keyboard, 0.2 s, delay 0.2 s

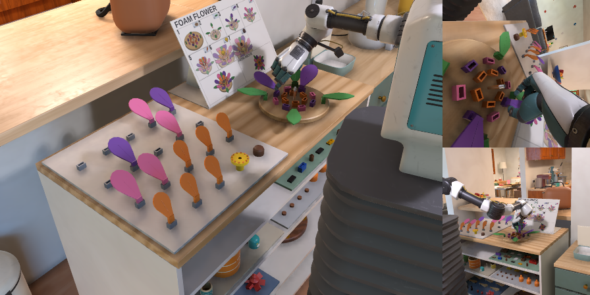R 181 707 1309, -40 89 20, -51 -4 -86, 16, tips 15 25 124, 15 69 125, 7 43 71, -10 40 63, -21 39 59. Base. Camera 774, -1 59 81, 100 2 0

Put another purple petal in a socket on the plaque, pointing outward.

> a11 r26 s1 i1 e3 l4 middle 0 0 1 ring 0 0 1
